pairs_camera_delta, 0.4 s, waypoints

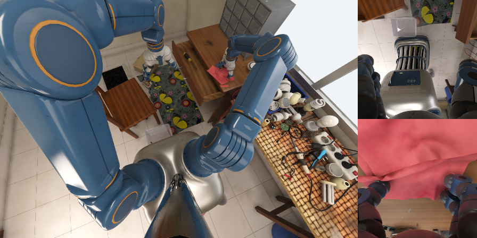R 326 -336 833, 10 31 95, -31 -89 33, 73, tips 0 -50 116, 13 46 117, -15 46 118. L -84 -222 543, 0 36 93, 93 -34 13, 115, tips 0 72 116, 15 -71 117, -15 -71 117. Camera 812, 0 -36 -93

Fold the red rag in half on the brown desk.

R: position x=-40 y=+15 z=+2 rotation rx=+0.1 ry=-0.5 rz=+0.3 grip=-1 thumb thumb_x=+0 thumb_y=+2 thumb_z=+0 index index_x=+2 index_y=+2 index_z=+0 middle middle_x=+0 middle_y=+0 middle_z=+0 | L: position x=+0 y=-1 z=+1
